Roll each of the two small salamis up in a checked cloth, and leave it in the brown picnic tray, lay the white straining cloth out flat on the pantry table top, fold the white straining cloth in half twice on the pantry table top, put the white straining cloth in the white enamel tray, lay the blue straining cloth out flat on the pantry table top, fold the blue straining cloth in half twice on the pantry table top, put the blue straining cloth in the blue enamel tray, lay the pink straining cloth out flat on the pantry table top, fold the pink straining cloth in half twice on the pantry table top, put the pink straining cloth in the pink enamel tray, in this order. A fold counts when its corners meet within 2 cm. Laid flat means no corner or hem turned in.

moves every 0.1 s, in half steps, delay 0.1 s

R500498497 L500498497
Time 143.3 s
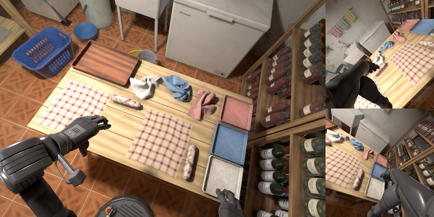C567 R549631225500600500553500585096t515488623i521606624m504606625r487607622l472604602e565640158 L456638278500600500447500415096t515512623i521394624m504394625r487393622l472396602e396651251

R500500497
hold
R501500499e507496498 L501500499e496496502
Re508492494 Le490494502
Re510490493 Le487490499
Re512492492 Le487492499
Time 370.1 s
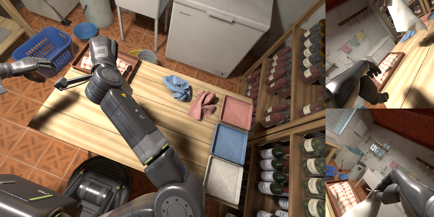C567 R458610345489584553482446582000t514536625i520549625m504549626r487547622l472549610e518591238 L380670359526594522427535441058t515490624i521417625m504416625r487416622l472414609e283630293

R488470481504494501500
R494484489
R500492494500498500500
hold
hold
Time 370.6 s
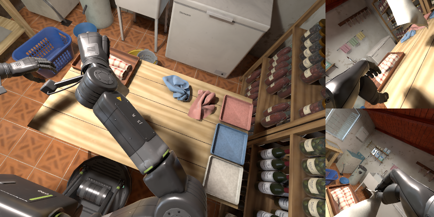C567 R455603341486582555478443579000t514536625i520549625m504549626r487547622l472549610e518590235 L380670359526594522427535441058t515490624i521417625m504416625r487416622l472414609e283630293

hold
hold
hold
R501500499
hold
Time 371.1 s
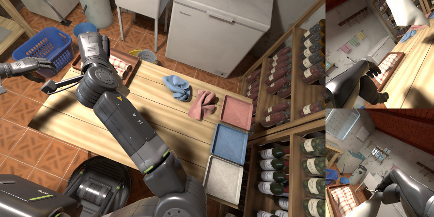C567 R455603341486582555478443579000t514536625i520549625m504549626r487547622l472549610e519590235 L380670359526594522427535441058t515490624i521417625m504416625r487416622l472414609e283630293

hold
hold
hold
B500499500
B500493500
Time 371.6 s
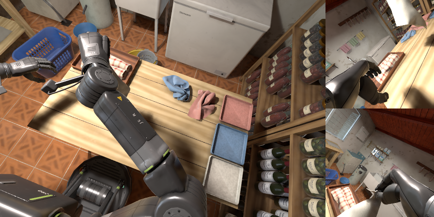C567 R455603341486582555478443579000t514536625i520549625m504549626r487547622l472549610e519590235 L380670359526594522427535441058t515490624i521417625m504416625r487416622l472414609e283630293

B500483500
B499471500
B499460499
B499450499
B499443499
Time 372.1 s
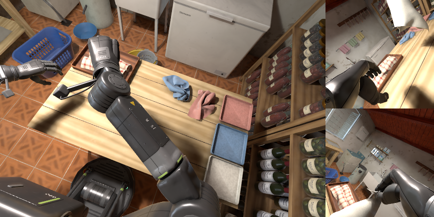C567 R465603337486582555478443579000t514536625i520549625m504549626r487547622l472549610e529591230 L389670355527594522427535441058t515490624i521417625m504416625r487416622l472414609e293630290

B499439499
B499436499
B499436500
B499439500
R499498499 B499443499
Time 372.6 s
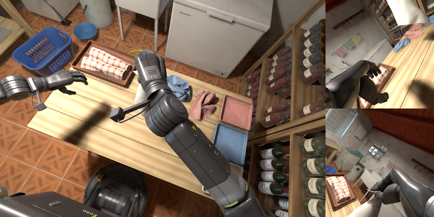C567 R496603325486582555479443579000t514536625i520549625m504549626r487547622l472549610e559590219 L421669343526594522427534441058t515490624i521417625m504416625r487416622l472414609e323630278

B499449499
B499457499
B499468500
B500480500
L490500502499500499500 B500491500
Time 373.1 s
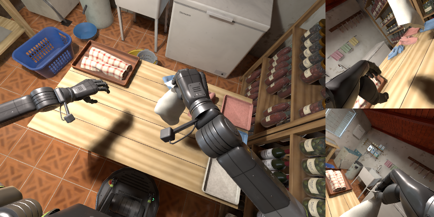C567 R521603315486582555479443579000t514536625i520549625m504549626r487547622l472549610e582590210 L446669334526594522427534441058t515490624i521417625m504416625r487416622l472414609e347630269

hold
hold
hold
hold
hold
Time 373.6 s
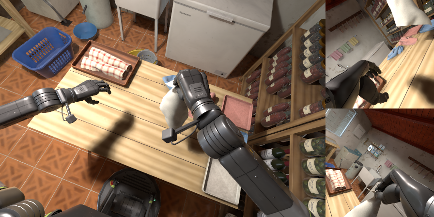C567 R521603315486582555479443579000t514536625i520549625m504549626r487547622l472549610e584590209 L446670334527594522427534441058t515490624i521417625m504416625r487416622l472414609e349630268

hold
hold
hold
hold
hold
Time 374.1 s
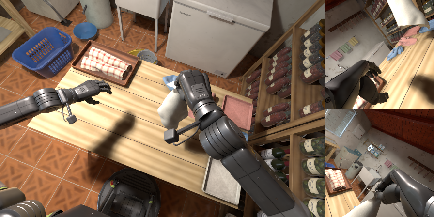C567 R522603315486582555479443579000t514536625i520549625m504549626r487547622l472549610e585590209 L446669333526594522427534441058t515490624i521417625m504416625r487416622l472414609e349630268

hold
hold
hold
hold
hold
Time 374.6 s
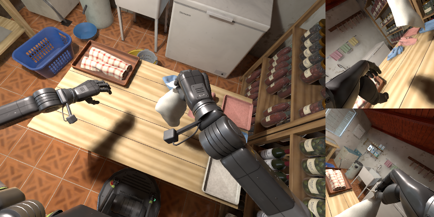C567 R522603315486582555479443579000t514536625i520549625m504549626r487547622l472549610e584590209 L446669333526594522427534441058t515490624i521417625m504416625r487416622l472414609e349630268

hold
hold
hold
hold
hold
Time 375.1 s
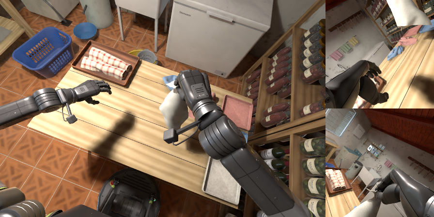C567 R522603315486582555479443579000t514536625i520549625m504549626r487547622l472549610e584590209 L446669333526594522427534441058t515490624i521417625m504416625r487416622l472414609e349630268

hold
hold
hold
hold
hold
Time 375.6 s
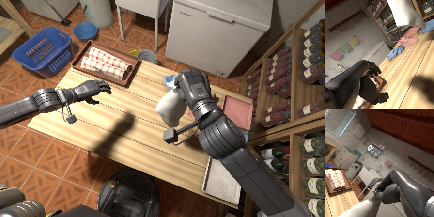C567 R522603315486582555479443579000t514536625i520549625m504549626r487547622l472549610e584590209 L446669333526594522427534441058t515490624i521417625m504416625r487416622l472414609e349630268

hold
hold
hold
hold
hold
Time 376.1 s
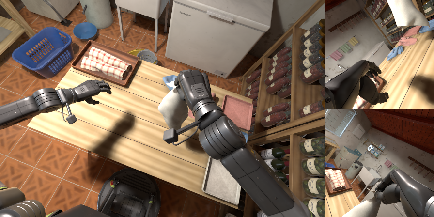C567 R522603315486582555479443579000t514536625i520549625m504549626r487547622l472549610e584590209 L446669333526594522427534441058t515490624i521417625m504416625r487416622l472414609e349630268

hold
hold
hold
hold
hold
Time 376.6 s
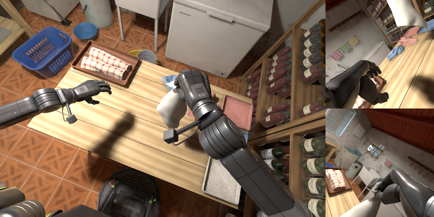C567 R522603315486582555479443579000t514536625i520549625m504549626r487547622l472549610e584590209 L446669333526594522427534441058t515490624i521417625m504416625r487416622l472414609e349630268

hold
hold
hold
hold
hold
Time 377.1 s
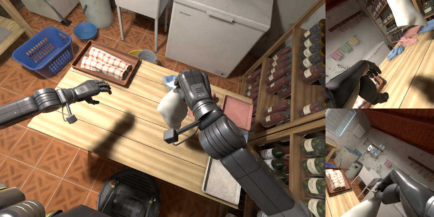C567 R522603315486582555479443579000t514536625i520549625m504549626r487547622l472549610e584590209 L446669333526594522427534441058t515490624i521417625m504416625r487416622l472414609e349630268

hold
hold
hold
hold
hold
